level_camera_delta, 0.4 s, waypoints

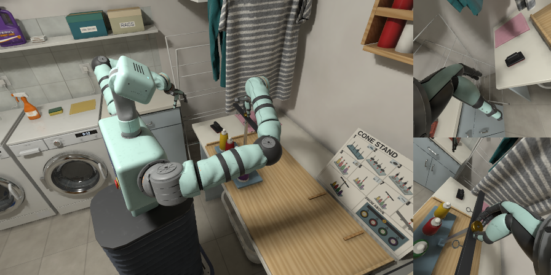R 157 544 891, 0 100 0, -1 0 100, 18, tips 10 24 104, 21 55 105, 5 54 105. L -193 634 1181, 0 100 -1, -63 -1 -77, 81, tips 13 10 103, 18 -89 104, 3 -90 105. Base. Camera 861, -3 60 80, 100 6 0

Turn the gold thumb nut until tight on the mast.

R497500499500457500505t500498499i501504500m501503500 L500500500t500500500 B500500500
